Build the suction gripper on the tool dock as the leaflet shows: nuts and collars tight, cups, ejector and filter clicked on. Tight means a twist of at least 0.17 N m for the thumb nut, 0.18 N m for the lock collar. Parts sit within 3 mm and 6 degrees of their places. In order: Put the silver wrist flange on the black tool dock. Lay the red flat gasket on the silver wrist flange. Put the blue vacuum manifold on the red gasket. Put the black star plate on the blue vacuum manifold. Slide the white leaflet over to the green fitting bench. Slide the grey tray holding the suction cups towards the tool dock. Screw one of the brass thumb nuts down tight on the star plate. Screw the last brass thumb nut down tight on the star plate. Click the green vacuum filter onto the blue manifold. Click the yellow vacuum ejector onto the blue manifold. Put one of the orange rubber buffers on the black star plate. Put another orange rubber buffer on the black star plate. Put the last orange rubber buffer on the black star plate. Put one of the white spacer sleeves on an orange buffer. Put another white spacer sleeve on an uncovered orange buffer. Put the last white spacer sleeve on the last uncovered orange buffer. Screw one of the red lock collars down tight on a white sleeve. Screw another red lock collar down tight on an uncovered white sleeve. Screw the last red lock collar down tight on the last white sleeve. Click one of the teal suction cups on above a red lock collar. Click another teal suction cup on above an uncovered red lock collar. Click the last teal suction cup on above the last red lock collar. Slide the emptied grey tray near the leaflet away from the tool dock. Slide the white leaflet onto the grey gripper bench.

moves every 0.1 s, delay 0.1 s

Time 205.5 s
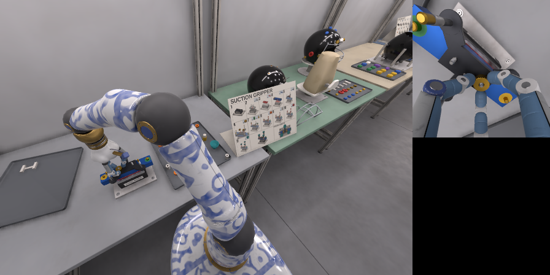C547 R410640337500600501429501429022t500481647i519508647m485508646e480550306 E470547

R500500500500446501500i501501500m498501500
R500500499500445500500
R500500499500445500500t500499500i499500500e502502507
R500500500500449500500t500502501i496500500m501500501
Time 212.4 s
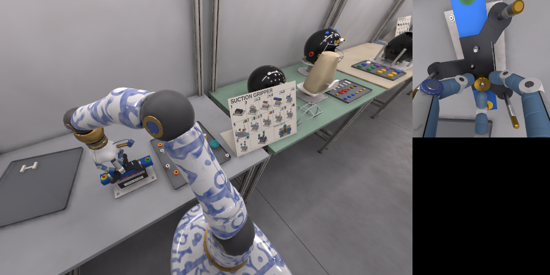C547 R409640337498600500496500400025t500480646i521509646m484510646e482551310 E470547

R500499500500468500500t500503501i496500501m503498501
hold
R500500500t500505500i495498500m504497500
R500500500500506500500t500505500i500501500m501499500
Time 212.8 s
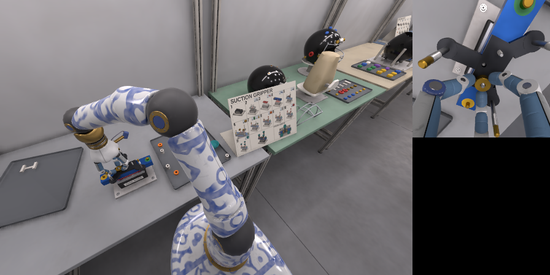C547 R409640337498600500544500410022t500482647i519510647m485509647e483551312 E470547

R500500500500525500500t500506500
R500500500500545500500t500503499i494497498m505497498
R501500500500553500500t500506496i488493495m510494495
R501500500500555500500t500510494i483490492m516491492
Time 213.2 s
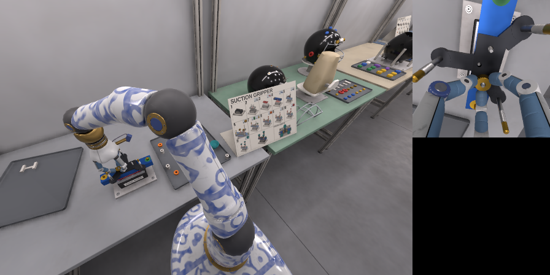C547 R409640337498600500509500400017t500486647i518510647m486508647e482551310 E470547

R500499500500555500500t500511494i485493493
R500499500500551500500t500508496i488497495m509492494
R500499499500533500500t500503499i495500499m501497499
R500499499500513500500t500499500i499502500m497499500
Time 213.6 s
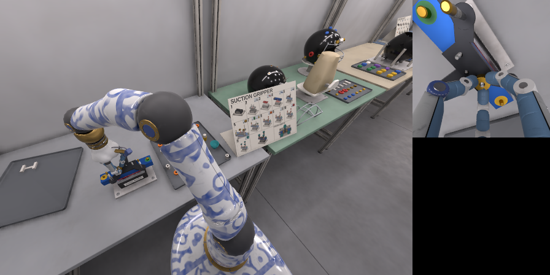C547 R410640337499600501434500425013t500486646i517505647m491509646e481550306 E470547

R500500499499501500500t500499500i501502500m495500501
R500500499500493500500t500498500i502502500m495500501
R500500500500474500500t500498499i502502499m496501500
R500500500500455500500t500494499i505503500m494503500
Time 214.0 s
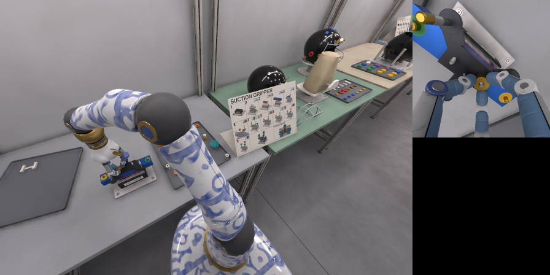C547 R409640337499600501429500430018t500484647i517507647m487509646e480550306 E470547

R500500500500446500500t500494500i502503500
R501500500500445500500t500496500m496502500
R500499500500445500500
R500499500500448500500t500502500i497500500m502498500e503501506
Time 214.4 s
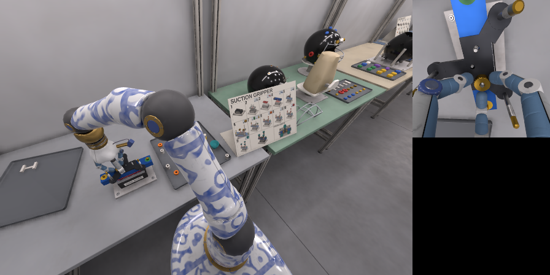C547 R409640337499600500495500400028t500478646i520510646m482511646e482551310 E470547

R500500500500468500500t500504500i495498500m503497500
Rm504497500
Rt500504500i499500500m504498500
R500500500500506500500t500504500i501500499m500501500
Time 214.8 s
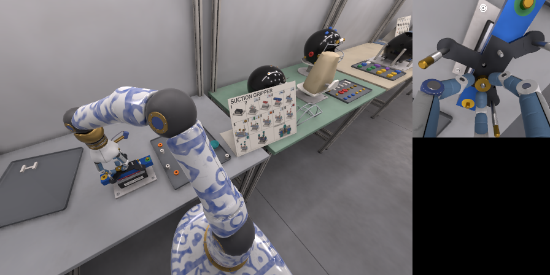C547 R409640337499600499544500410023t500481646i518510647m484509647e483551312 E470547

R500500500500525500500t500504501m500501500
R500500500500545500500t500499500i498499499m502499499
R500500499500554500500t500503498i492496497m507495497
R500500499500555500500t500508496i486493495m512492494
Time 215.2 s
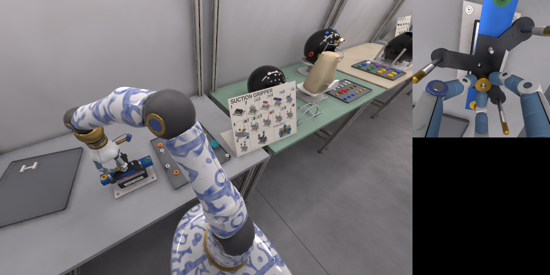C547 R409640337499600500510500400021t500484647i519510646m484510647e482551310 E470547

R500499500500554500500t500511495i485492494m514491493
R500499500500551500500i485495494m512492493
R500500500500532500500t500509496i486499495m509492495
R500500499500512500500t500507497i486501495m505491496
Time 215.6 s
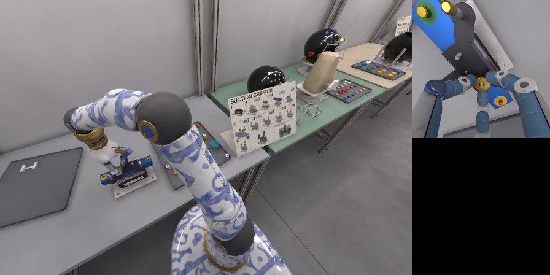C547 R410640337499600501435500424017t500484646i519505646m489510646e480550306 E470547

R500499499t500508496i484501494m506489495
Rt500510495i483500493m507487494
R500500500500500500500t500508497i488497495m507492496
R500499500500502500500t500503499i496498499m502498499
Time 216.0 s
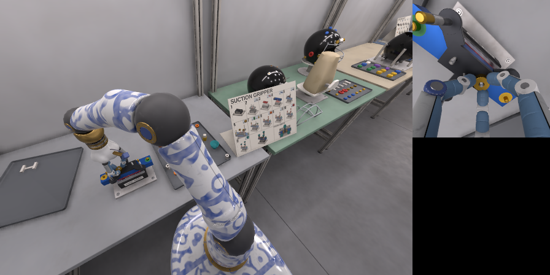C547 R410640337499600501427500431017t500483646i517508646m489509646e480550306 E470547

Rt500499500i501499500m500501500
R501500499500500500500t500499500i502500500m499501500
R501500499500493500500t500498500m498501500
R501500500500474500500i502501500m498501500
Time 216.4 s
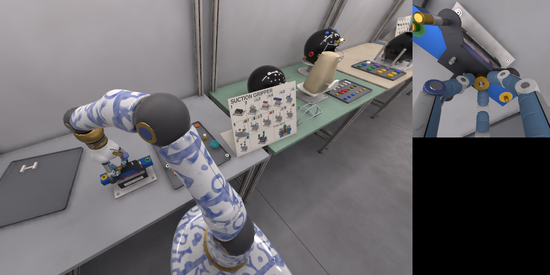C547 R410640337499600501426500432021t500481647i519508647m488510646e480550306 E470547

R500500500500455500500t500497500i503502500m497502500
R500500500500448500500
R500500501500445500500i501501500m497502500
R500500501500445500500i499501500m497500500
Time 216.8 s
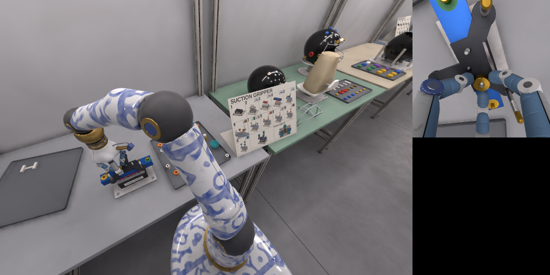C547 R409640337499600501475500403027t500478647i521509647m485512646e481551308 E470547

R500500500500448500500t500504500i496501500m500496501
R500500500500468500500t500506500i494499500m502495501
Rt500506500m503496500
Rt500506500i495498500m505497500
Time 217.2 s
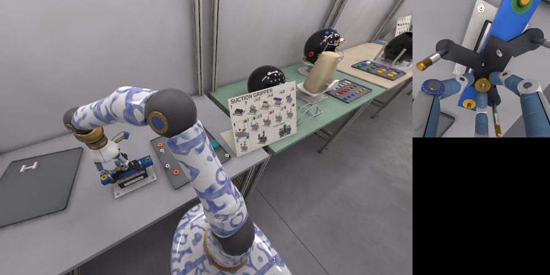C547 R409640337499600500543500410024t500481647i519510647m483510647e483552312 E470547

R500500500500506500500t500506499i497499499m506497499
R500500500500526500500t500504498i495497498m505497498
R500501500500545500500t500508496i489494495m511494494
R501500500500553500500t500510495i485492493m513493493
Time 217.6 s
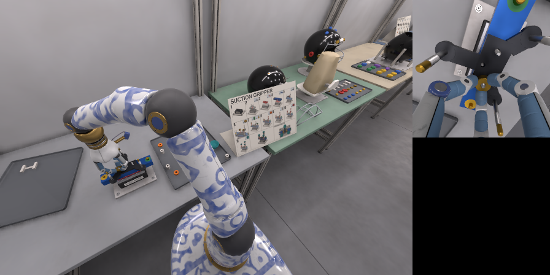C547 R409640337499600500528500404015t500486647i516509647m488507647e482551311 E470547

R500500499500555500500t500511495i484492492m513492492
R500499499500555500500t500508496i486497494m510492494
R500499499500552500500t500507497i489497496m507493496
R500499499500534500500t500503499i496501499m502497499
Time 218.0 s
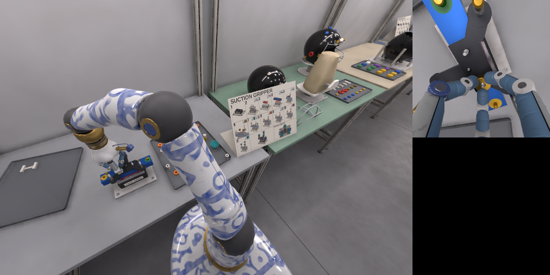C547 R410640337499600501441500419012t500487646i517503646m491508646e480550306 E470547

R500500498500513500500t500500499i500503500m499500500
R500500498500501500500t500499499i500504500m498500500
R500500499500493500500t500499499i501504500m498500500
R500500500500474500500t500499500i502503500m498501500
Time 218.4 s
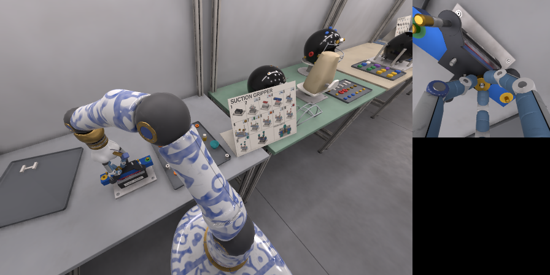C547 R410640337500600501427500431016t500485646i518504646m489509646e480550306 E470547

R500499500500455501500t500495500i504505500m494503500
R499500500500447501500t500494500i503505500m493502500
R500500500500445500500t500494500i501504500
R500500500500445500500t500497500i499503500
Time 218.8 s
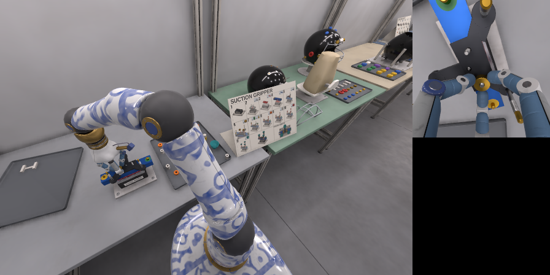C547 R409640337498600500475500403024t500480646i521508646m484511646e481551309 E470547

R500499500500448500500t500502500i497501500m501498500
R500499500500468500500t500504500i496499500m503497500
R500500500500488500500t500504500
R500500500500499500500t500504500i499499500m504498500
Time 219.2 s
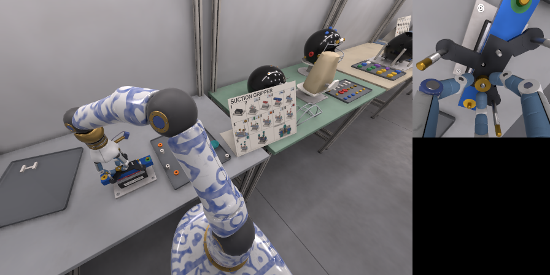C547 R409640337499600499543500410025t500480646i519511646m483510646e483552313 E470547

R500500500500507500500t500504500i501500500m504498500
R500500500500526500500t500504500m500501500
R501500500500545500500t500501499i495498498m503498498
R501500500500553500500t500505497i490495496m508494495
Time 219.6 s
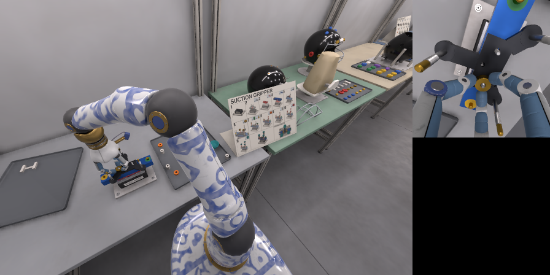C547 R409640337499600500528500404021t500483647i519510647m485509647e483551312 E470547

R500499500500555500500t500510495i485492493m514492493
R500499500500555500500m513492493
R500499500500552500500t500508497i489496496m508493496
R500499499500533500500t500503499i496501499m501496499
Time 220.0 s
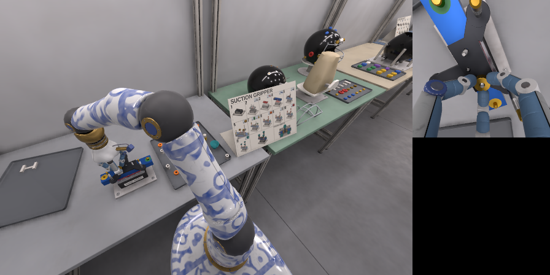C547 R410640337499600501449500414018t500484646i518506646m489511645e481550308 E470547

R499499499500513500500t500499500i500504500m497498500
R499499499500501500500i500504500m496498500
R499499499500493500500t500498499i500504500m496499500e498500498
R500500500500474500500t500499499i500504500m496500500
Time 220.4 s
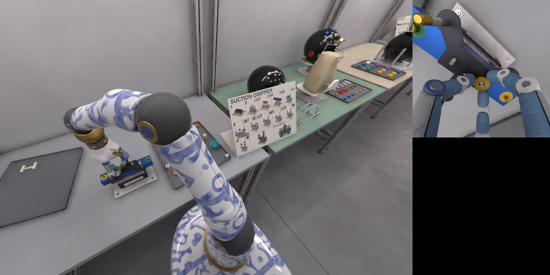C547 R410640337499600501426500432022t500481647i520507646m487511646e480550306 E470547

R500500500500455500500t500499499
R501500500500447500500m499501500
R501500500500445500500t500499500m499501500
R500500500500445500500t500498500i499500500m498501500
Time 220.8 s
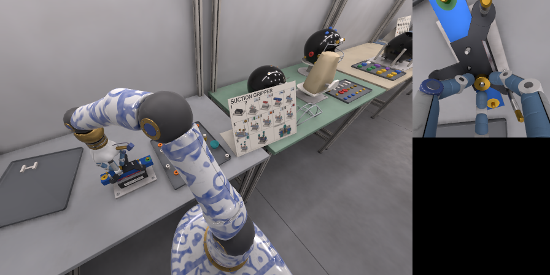C547 R409640337499600501475500403025t500480646i520510646m483511646e481550308 E470547

R500500501500448500500t500501501i498500501m500499501
R500500501500467500500t500503501i496499501m502498501
R501500500500488500500
R500500499500499500500t500505500i495497500m504497500
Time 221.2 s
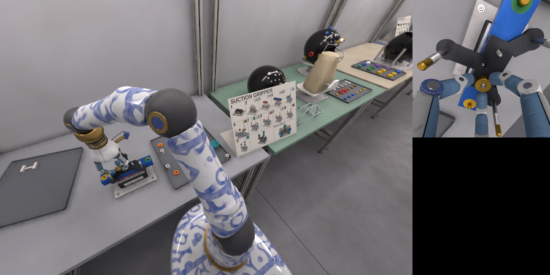C547 R409640337499600500543500410025t500480647i519511647m483511646e483552312 E470547

R500500500500506500500t500505500i500500499m505497500
R500500500500526500500t500505500m505497500
R500500499500545500500t500501499i497498499m502498499
R500500500500554500500t500505497i490494497m506496496
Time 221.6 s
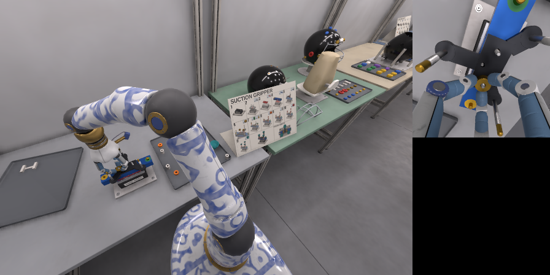C547 R409640337499600500529500404018t500485647i517510647m486509647e482551311 E470547

R500500500500555500500t500509495i485491494m511493493
R500499500500555500500t500511495i484491492m513492493
R500500500500552500500
R499499500500531500500i484496492
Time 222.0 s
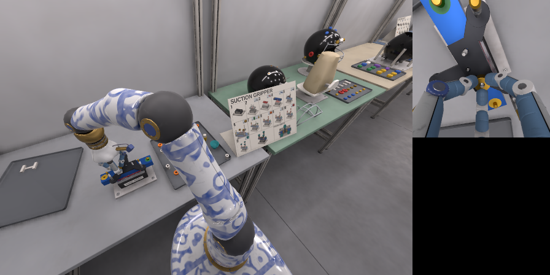C547 R410640337499600501441500419012t500486646i516504646m491508645e480550306 E470547

R499499499500511500500t500508496i484500494m507491495
Rt500510495i481501492m506489494
Ri480502492m506488494
Rt500508496i487497494m506493495
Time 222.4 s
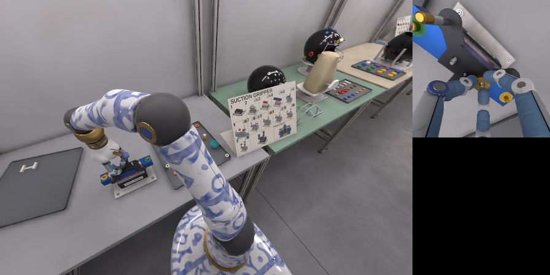C547 R410640337499600501427500432013t500486646i518502647m492509645e480550306 E470547

Rt500503499i495500499m502497499
Rt500499500i501500500m500501500
Rt500499500i501501500m499501500
R500500499t500498500i502502500m498501500
Rt500498499i502502500m498501500
Rt500495500i504505500m494503501
Rt500494500i502506500m492502501
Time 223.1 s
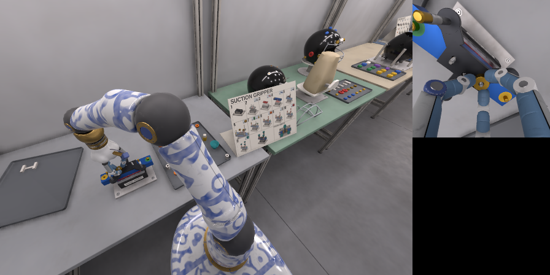C547 R409640337499600501427500432019t500482646i520503647m490510645e480550306 E470547

Ri500506500m493501501
Rt500498500i499504500m495500501
Ri499503500
Ri499502500m498500500
hold
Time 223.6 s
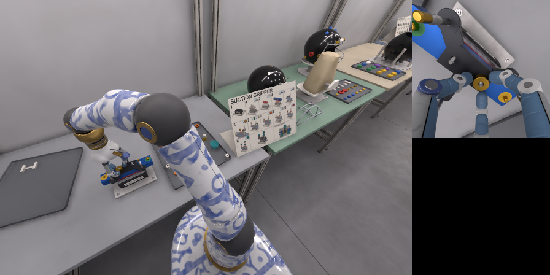C547 R410640337499600501427500432029t500477647i520511647m481512647e480550306 E470547

hold
R501500500500496500500
R502501500500489500500
R501500500500475500500
R501500500500463500500
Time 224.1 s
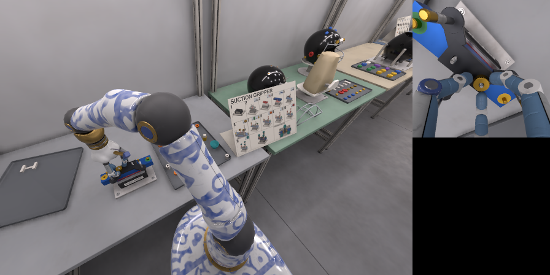C547 R410640337499600501433500426029t500477647i519511647m481512646e480550306 E470547

R500500500500458500500
R500500500500459500500
R500501500500470500500
R500501500500483500500
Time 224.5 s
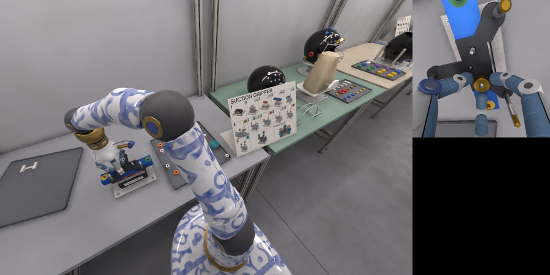C547 R409640337499600500485500401029t500477646i519511647m481512646e482551309 E470547

R500501500500492500500
R499501500
hold
Rt500502500i498499500m502498500
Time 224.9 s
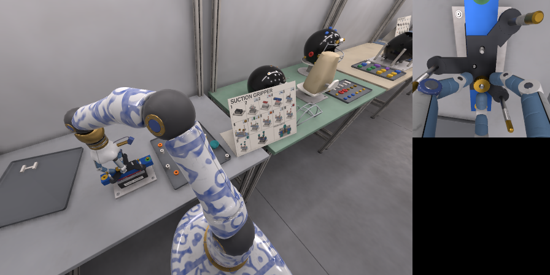C547 R409640337499600500502500400029t500477646i519511646m481512646e482551310 E470547

Rt500505500i496498500m504497500
hold
Rt500505500i496498500m504498500
Rt500504500i496497500m504498500
